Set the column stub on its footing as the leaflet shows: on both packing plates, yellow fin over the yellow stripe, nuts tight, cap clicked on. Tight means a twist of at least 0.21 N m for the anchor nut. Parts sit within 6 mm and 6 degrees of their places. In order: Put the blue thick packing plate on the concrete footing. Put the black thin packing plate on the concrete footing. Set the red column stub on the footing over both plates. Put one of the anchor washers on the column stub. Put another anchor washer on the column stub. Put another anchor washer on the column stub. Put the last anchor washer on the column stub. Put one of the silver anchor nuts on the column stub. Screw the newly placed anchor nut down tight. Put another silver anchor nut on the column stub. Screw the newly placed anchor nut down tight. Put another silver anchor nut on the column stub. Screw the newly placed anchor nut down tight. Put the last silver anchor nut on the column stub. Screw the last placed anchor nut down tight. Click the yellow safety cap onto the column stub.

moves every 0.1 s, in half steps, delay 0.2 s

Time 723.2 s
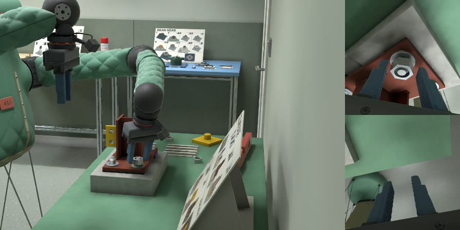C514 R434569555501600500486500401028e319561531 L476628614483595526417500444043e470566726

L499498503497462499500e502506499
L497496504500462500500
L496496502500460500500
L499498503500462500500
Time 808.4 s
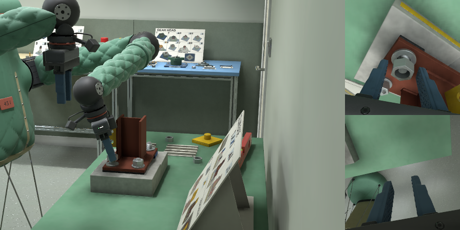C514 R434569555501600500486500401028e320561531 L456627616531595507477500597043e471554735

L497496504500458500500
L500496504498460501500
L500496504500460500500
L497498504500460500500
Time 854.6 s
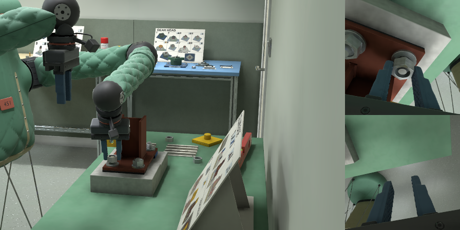C514 R434569555501600500486500401028e320561531 L456628617501595530400501502029e469562727

L496498502500540500500
L496498502500540500500
L496498502500540500500
L497498504500540500500
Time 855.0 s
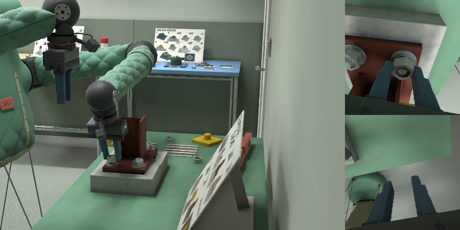C514 R434569555501600500486500401028e320561531 L456628617510595529405501532029e469562726

L497500504500540500500
L497500504500540500500
L496500502500540500500
L496500502500540500500
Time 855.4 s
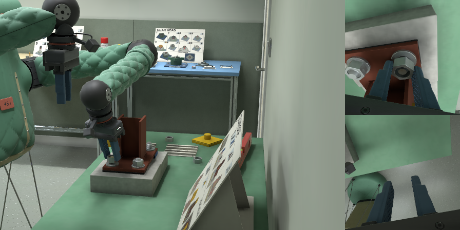C514 R434569555501600500486500401028e320561531 L456628617518595524419501558029e469561728

L496500502500540500500
L495498503501542502500
L495498503503542501500
L495498503502540499500
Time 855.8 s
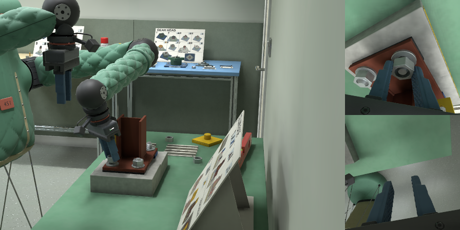C514 R434569555501600500486500401028e320561531 L456628617526595517443501582029e470560731

L495500503501540502500
L495500503501540502500
L495500503501540502500
L495500503501538502500
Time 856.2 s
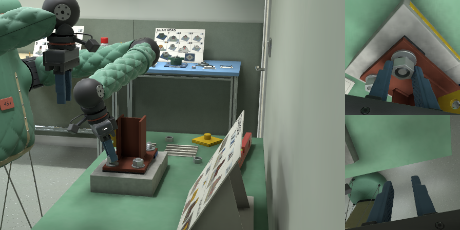C514 R434569555501600500486500401028e319561531 L456628616530595510465501594029e471559733

L495500503501524502500
hold
hold
L499496503500500500500
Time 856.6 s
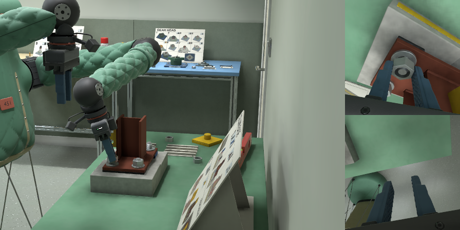C514 R434569555501600500486500401028e319561531 L456628616531595504486501599029e472560736

hold
hold
hold
L499496503500500500514
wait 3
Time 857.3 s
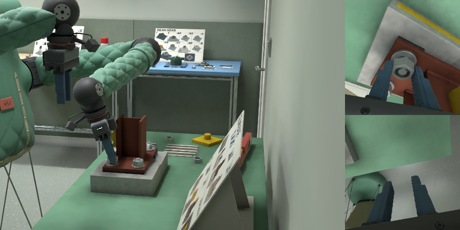C514 R434569555501600500486500401028e320561531 L456628616531595504486501599042e472560736

L496498502
L497498504500488500500
L496500505500470500500
L497500504500462500500
L497498504500460500500
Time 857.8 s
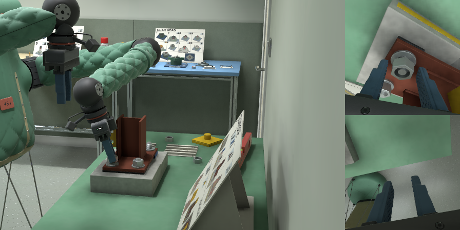C514 R434569555501600500486500401028e320561531 L456628616531595505483500599043e472560736

L497496504500460500500
L497496504498460501500
L499496503498460501500
L499496503500460500500
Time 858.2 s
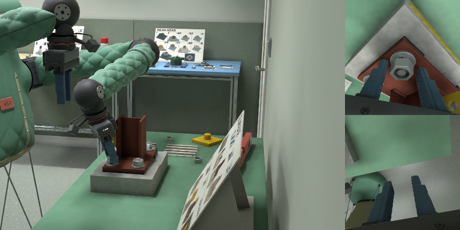C514 R434569555501600500486500401028e320561531 L456628617528595514455500589043e471560732

L496496502500462500500
L496498502500460500500
L499498503500460500500
L499498503500460500500
